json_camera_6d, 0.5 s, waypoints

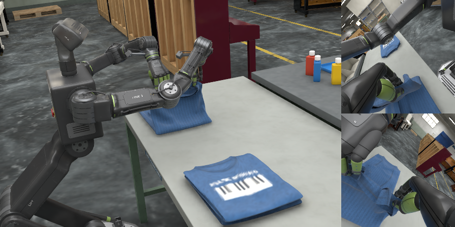R 103 -138 1937, 9 92 39, -34 -34 88, 1, tips 15 36 125, 22 52 126, 3 52 126, -13 48 122, -27 49 109. L -58 -100 1885, 9 92 38, -37 -32 87, 3, tips 15 -33 125, 20 -51 126, 4 -51 125, -13 -48 122, -28 -49 110. Base. Camera 1611, -9 -92 -39
{"right": {"position": [0.103, -0.138, 1.937], "rotation": [-0.935, 0.213, -0.284, -0.343, -0.336, 0.877], "gripper": 0.001, "thumb": [0.015, 0.036, 0.125], "index": [0.022, 0.052, 0.126], "middle": [0.003, 0.052, 0.126], "ring": [-0.013, 0.048, 0.122], "little": [-0.027, 0.049, 0.109]}, "left": {"position": [-0.058, -0.100, 1.885], "rotation": [-0.923, 0.223, -0.315, -0.374, -0.322, 0.870], "gripper": 0.003, "thumb": [0.015, -0.033, 0.125], "index": [0.020, -0.051, 0.126], "middle": [0.004, -0.051, 0.125], "ring": [-0.013, -0.048, 0.122], "little": [-0.028, -0.049, 0.110]}, "base": [0.000, 0.000, 0.000]}

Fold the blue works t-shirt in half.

{"right": {"position": [0.104, -0.137, 1.937], "rotation": [-0.932, 0.222, -0.287, -0.350, -0.343, 0.872], "gripper": 0.000, "thumb": [0.020, 0.072, 0.107], "index": [0.019, 0.032, 0.117], "middle": [0.005, 0.041, 0.121], "ring": [-0.013, 0.048, 0.122], "little": [-0.027, 0.050, 0.109]}, "left": {"position": [-0.058, -0.100, 1.884], "rotation": [-0.923, 0.220, -0.315, -0.374, -0.331, 0.866], "gripper": 0.000, "thumb": [0.020, -0.070, 0.107], "index": [0.019, -0.030, 0.116], "middle": [0.005, -0.041, 0.120], "ring": [-0.013, -0.047, 0.121], "little": [-0.028, -0.049, 0.110]}, "base": [0.000, 0.000, 0.000]}
